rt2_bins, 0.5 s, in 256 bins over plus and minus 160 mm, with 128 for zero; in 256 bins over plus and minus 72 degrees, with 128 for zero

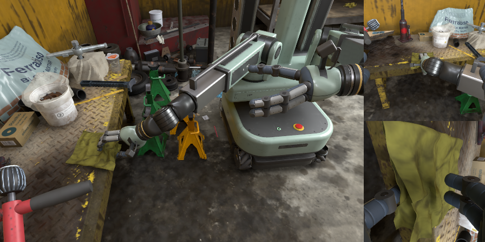R 423 -778 459, -5 -83 -55, -4 -55 84, 45, tips 0 -31 145, 12 31 146, -12 31 146. L 540 -370 759, -27 -95 -18, -96 28 0, 126, tips 0 75 145, 12 -74 147, -12 -74 147. Camera 916 -546 1024, -73 3 -68, 8 100 -4

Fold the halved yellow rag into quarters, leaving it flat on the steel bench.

0 128 131 140 128 128 128 193 128 133 127 128 124 128 128 125 128 128 128 128 128 128 128 0 128 128 128 128 128 128 128 128 128
